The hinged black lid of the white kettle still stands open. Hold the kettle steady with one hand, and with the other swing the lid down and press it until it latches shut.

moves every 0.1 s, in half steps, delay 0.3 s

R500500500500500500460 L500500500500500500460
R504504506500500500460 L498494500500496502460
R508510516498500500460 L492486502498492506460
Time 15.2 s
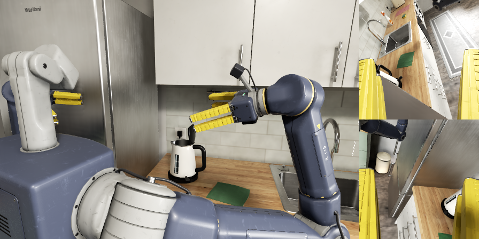C513 R512532397420524554547471583110e579601358 L394539449594527478469539413110e322606478

R516520532498502500500 L486470504496484514500
R523528548496504498500 L478456508496476520460
R529534556 L474448506494470522460
R529536558496504498500 L472448504494470520460
R527534552496504498460e494518498 L476454500494472516460e433398461
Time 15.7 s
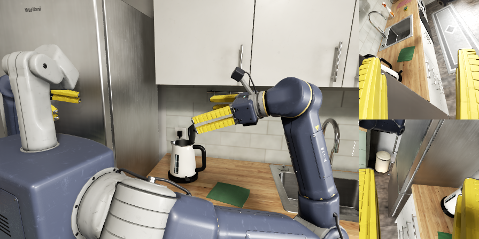C513 R514534402420525554548472583110e579603358 L392534449593533486474535410094e317599477

R521526542496504498463 L480462498494476514460e441416455
R517522536 L484468498494478510460e447428451
R516520534498504500500 L484470496496480508467e463438461
R518520534498504500500 L486472496496480508500e492448490
R518520534 L490472496496480506500e518452516
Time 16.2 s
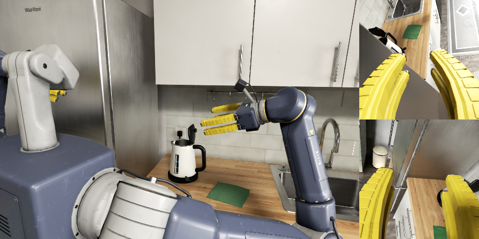C513 R521543415421528555549474583065e577607356 L386523450587549506492527404026e297570468

R516520532498502498500 L492474494496482506500e532454528
R517522536496504498500 L494472490496478508500e544444535
R519528544 L496468488496474510500e553426537
R523532548496504498500 L502464484498470510500e556412529
R523534552496504498500 L514462480498466508500e552400515
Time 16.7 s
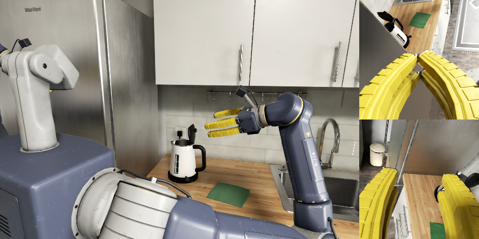C513 R525548424422529556550476583061e576609356 L382515448581555519507523403000e296556467

R523534554496504498500 L524462476498464506500
R525536558496504498500 L540462477500462506500
R525536558496504498500 L552464479500462506500e550382479
R525536558496506498500 L568468483502462506500e547380465
R523538560494506498500 L580470487502462504500e553382457
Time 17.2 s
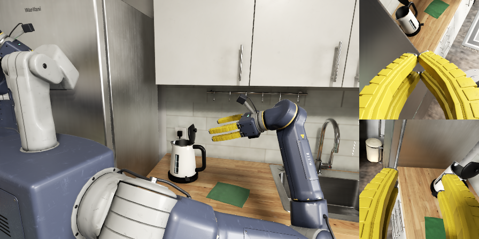C513 R531557438424533557552478582061e576610358 L385506444568562540534521408000e309532472

R523538560494506498500 L590472489502462504500e571384459
R523538560494506498500 L600476495502464502500
R523538560496506498500 L606480500500464502500e597402461
R521538560496506498500 L608484506500464502500e599408455
R519538558494506498500 L610488510502464500500
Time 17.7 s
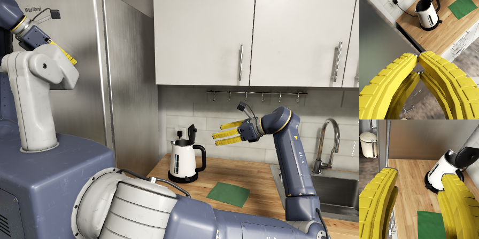C513 R537566453427536558555481582061e574610362 L405498440546564561563525426000e324500463

R519540560494506498500 L612494516500464500500
R519540562494506498500 L612498520500466498500e611444460
R519540560494506498500 L610502524500466498500e609454460
R515540560494508498500 L608508526500466496500
R513542560494508498500 L610514532498466496500e616476470
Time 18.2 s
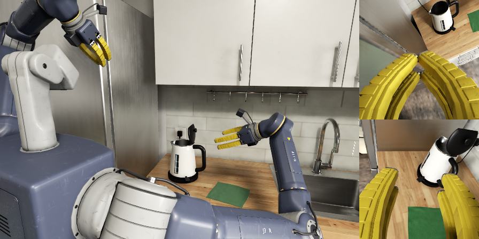C513 R543577469429540558558485580061e572609369 L434494442522565572584526452000e351477451

R513542560494508498500 L607520538498466494500e614486470
R511540560494506498500 L603522539500466494500
R511542562492508498500 L601530543500466492500e612506480
R507542562492508498500 L599538549500468490500e610516486
R503542560492508496500 L591544553502468490500
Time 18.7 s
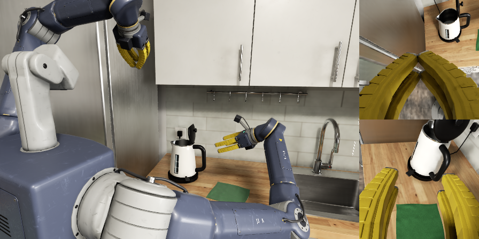C513 R547588485433544560562489578061e569607378 L461497449499566575596523482000e381468440

R501544560492508496500e473496544 L585552555502466488500e604534497
R499544560492510498500 L581560559502468488500e600540501
R495544558490510498500 L575564561504468486500
R491544558490510496500 L567570565504470486500
R485546556490510496500 L559576567506470486500
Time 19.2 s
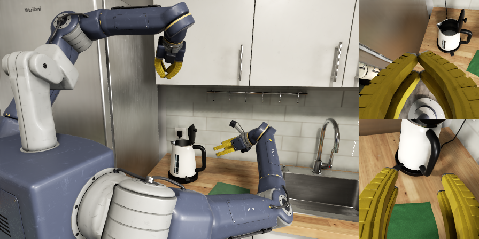C513 R548599501437550560566493575061e563605389 L485507463480566573598515514000e410472435

R481542550490512498500 L551582567506472486500
R479536542490510498500 L545584565508474486500e562564529
R484526530492508498500 L533580562508478486500e548560529
R486516518496506498500 L523570552506482488500
R492508508 L515552536504488492500
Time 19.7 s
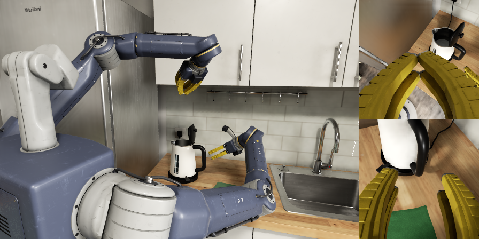C513 R545610515443556560572499569061e556603400 L500525479467565568591502542000e433487438

R496504504 L512534520502494494500
L504516508
L500506504500500498500
R500500500
hold
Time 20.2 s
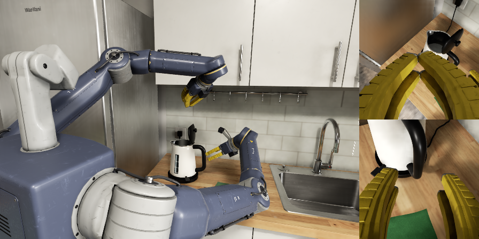C513 R543614519446559560574500567061e552603403 L505538489463564567584493554000e442498444

R498502502 L502502502
R490512512 L504508508
R478524526 L508518516
R463538541 L514534532
R455544549500500500460 L519546544
R455546549500500500460 L523552550
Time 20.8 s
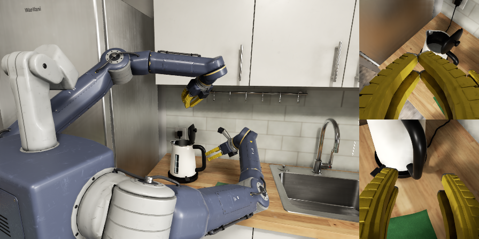C513 R542615520446558560574500567061e552603404 L506539490463564567584492554000e442500445

R463538541500500500460 L523552550
R474528528 L521552550
R484518516500500498460 L521554550
R494508508500500498460 L519554550
R498502502500500500465 L519554550
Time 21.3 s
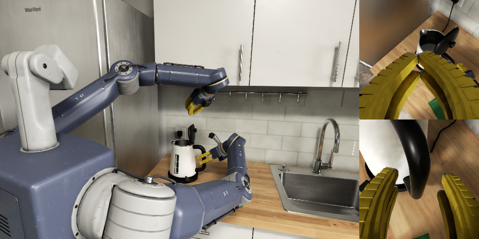C513 R532625531445558560574500567058e541603414 L510550501463564567584493554000e448511449

R500500500 L517552552
L517552552
L513552552
L509554554
L495550554504502498500
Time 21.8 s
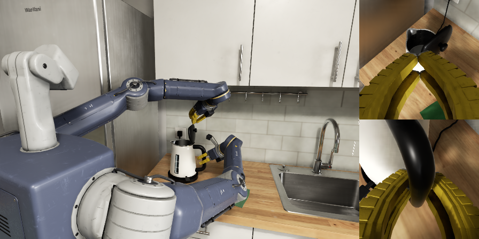C513 R530627533445558560574500567019e539603415 L515564514462564567584493554000e455526452

L485542548
L471524536502500502500
L468510522498498504500
L462504515498496506500
L456506515498494506500
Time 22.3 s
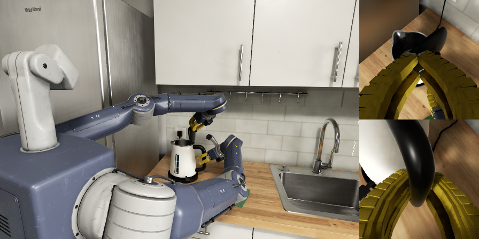C513 R530627533445558560574500567019e539603415 L516577528463564568584492554000e458540455

L458512513496492508500
L460516513496492508500
L464522511496492508500
L466524514496492508500
L470530512496492508500
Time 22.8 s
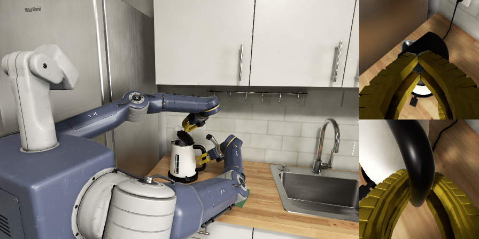C513 R530627533445558560574500567019e539603415 L506579533457563565582497557000e452538461

L472536510496494508500
L474540508496494508500
L480540508496494506500
L488536504498496504500
L490532504498496502500
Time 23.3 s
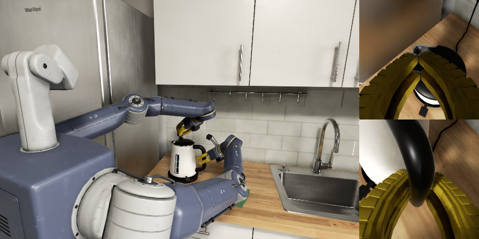C513 R530627533445558560574500567019e539603415 L497587536448562560578505562000e450542464

L494526502
L498522500
L498518500
L500522500
hold
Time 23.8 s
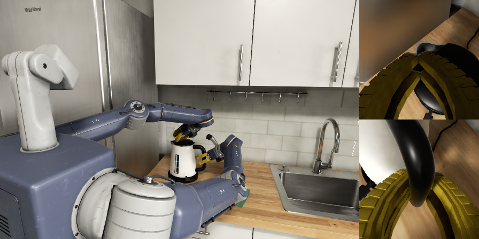C513 R530627533445559560574500567019e539603415 L494596537444561556575509565000e450548466

hold
hold
R498502502500500500540 L500508498498502502500
R498502502500500500540 L502496496
R498500500500500500540 L508474492496504500500
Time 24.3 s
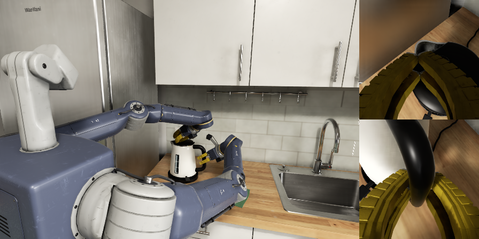C513 R530627533445558560574500567019e539603415 L493597537445561557575508565000e450548466

R500500500500500500540 L514452486496506500540
R500500500500500500540 L520438478498508498540
R502498500500500500530 L526440474498508496540e500464488
R510490490 L532448470498508496540
R522480478500500500540e518504484 L536454467498510496540
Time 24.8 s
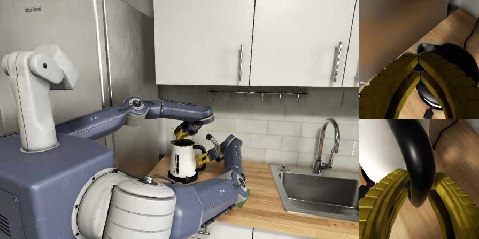C513 R530627533446559560574500567036e539603415 L495590535446562557577509563000e450544465

R543464463500500500540e534502472 L539458461498510498540
R559452453500500500540e549492465 L541462461498510498540
R573448449500500500535e553482465 L543466459496510496540
R575452453 L545470457496510496540
R571458461 L537476465498508496528
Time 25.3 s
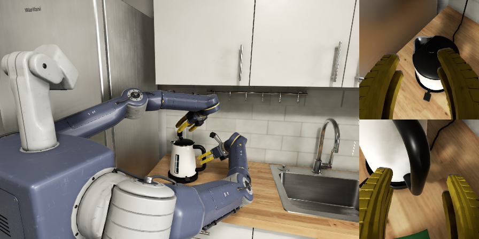C513 R536622528446559560574500567081e543603412 L504577526453565560583508556061e451535461

R562466469 L530484470498508498500
R546476479 L520490480
R530488486 L512494488500502498500
R514494494
hold
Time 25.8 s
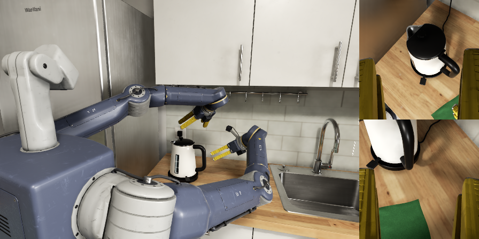C513 R554611517446559560574500567110e554598404 L514571517460567562587506548110e455531454

hold
hold
hold
L500500500
hold
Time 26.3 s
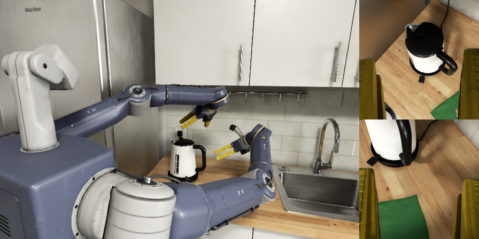C513 R556610516446559560574500567110e556595403 L515570516461568563587505548110e456530453

hold
hold
hold
hold
hold
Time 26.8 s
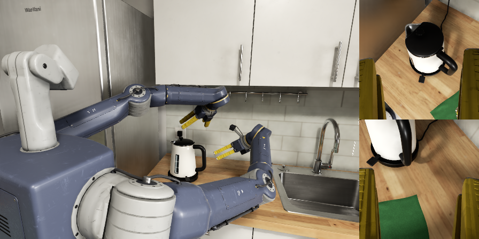C513 R556610516446559560574500567110e556595403 L515570516461568563587505548110e456531453

done
